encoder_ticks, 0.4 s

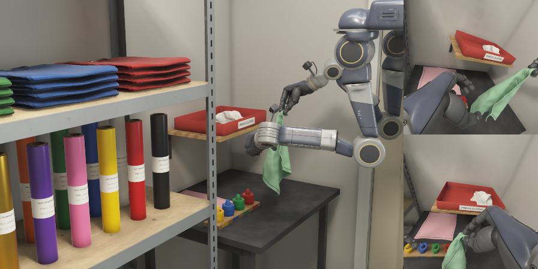R joints -13 7 -23 125 -18 -83 56, 434 -21 1150, 26 41 -87, 94 -31 14, 0, tips 15 36 125, 24 50 126, 4 49 127, -10 43 56, -22 42 51. L joints 11 -6 14 100 65 -76 -9, 418 139 1042, 1 -85 -52, -100 -1 0, 49, tips 15 -15 124, 24 -79 126, 6 -79 125, -10 -40 66, -22 -39 60. Torso joints 773. Base. Camera -461 1659 1490, 59 -77 -22, -80 -61 -2
1906,2132,1791,3471,1849,1100,2688,0,15,36,125,24,50,126,4,49,127,-10,43,56,-22,42,51,2172,1977,2211,3187,2786,1181,1941,49,15,-15,124,24,-79,126,6,-79,125,-10,-40,66,-22,-39,60,773,0,0,2048

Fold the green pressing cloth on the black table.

1881,2161,1781,3443,1772,1059,2775,0,17,58,117,21,40,122,5,38,121,-10,44,56,-21,42,51,2168,1946,2191,3141,2829,1266,1908,50,15,-14,124,24,-79,126,6,-79,125,-10,-40,65,-21,-39,59,773,0,0,2048
